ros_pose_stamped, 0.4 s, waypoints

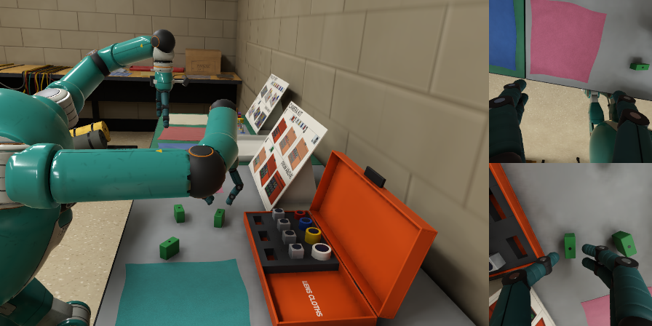R 522 17 79, -1 0 -100, -92 38 1, 34, tips 0 -26 146, 12 25 147, -12 25 147. L 401 328 231, -1 0 -100, 0 -100 0, 126, tips 0 75 145, 12 -74 147, -12 -74 147. Base. Camera 314 -893 518, 27 90 -34, 96 -27 5
right_pose: {position: {x: 0.5219, y: 0.0166, z: 0.0789}, orientation: {x: 0.556, y: -0.831, z: -0.003, w: 0.005}}
right_gripper: {position: 0.0342}
right_thumb: {thumb_x: 0.0000, thumb_y: -0.0260, thumb_z: 0.1456}
right_index: {index_x: 0.0115, index_y: 0.0253, index_z: 0.1465}
right_middle: {middle_x: -0.0115, middle_y: 0.0252, middle_z: 0.1465}
left_pose: {position: {x: 0.4006, y: 0.3284, z: 0.2311}, orientation: {x: -1.000, y: -0.001, z: 0.004, w: 0.001}}
left_gripper: {position: 0.1261}
left_thumb: {thumb_x: 0.0000, thumb_y: 0.0751, thumb_z: 0.1454}
left_index: {index_x: 0.0115, index_y: -0.0740, index_z: 0.1466}
left_middle: {middle_x: -0.0115, middle_y: -0.0740, middle_z: 0.1466}
base: {forward: 0.0000, left: 0.0000, turn_left: 0.000}

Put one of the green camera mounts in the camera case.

right_pose: {position: {x: 0.5228, y: 0.0181, z: 0.0368}, orientation: {x: 0.549, y: -0.836, z: -0.002, w: 0.002}}
right_gripper: {position: 0.0338}
right_thumb: {thumb_x: 0.0000, thumb_y: -0.0259, thumb_z: 0.1455}
right_index: {index_x: 0.0115, index_y: 0.0248, index_z: 0.1464}
right_middle: {middle_x: -0.0115, middle_y: 0.0247, middle_z: 0.1464}
left_pose: {position: {x: 0.4009, y: 0.3284, z: 0.2311}, orientation: {x: -1.000, y: -0.001, z: 0.004, w: 0.001}}
